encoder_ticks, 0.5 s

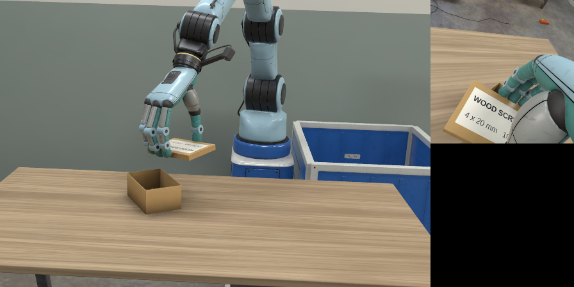R joints -75 17 22 75 -11 32 33, 454 765 864, -16 5 -99, 61 79 -6, 80, tips 18 7 148, 25 105 149, 5 105 149, -15 105 145, -33 102 130. Camera 330 1950 1202, 4 -96 -27, -100 -5 3
1200,2244,2300,2900,1926,2415,2424,80,18,7,148,25,105,149,5,105,149,-15,105,145,-33,102,130

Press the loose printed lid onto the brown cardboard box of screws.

1224,2310,2287,2818,1798,2515,2695,65,18,13,148,25,102,149,5,104,149,-15,104,145,-33,102,130
